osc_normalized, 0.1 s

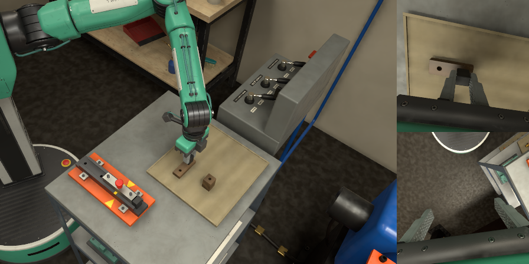R 424 -55 263, 0 0 -100, 0 100 0, 110. L 506 570 52, -1 0 -100, -42 91 0, 23. Camera 1058 205 990, -52 36 -77, 45 88 11

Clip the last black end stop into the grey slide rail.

[0.000, 0.000, 0.000, 0.000, 0.000, 0.000, -1.00, -0.005, 0.000, 0.059, 0.000, 0.000, 0.000, 1.00]
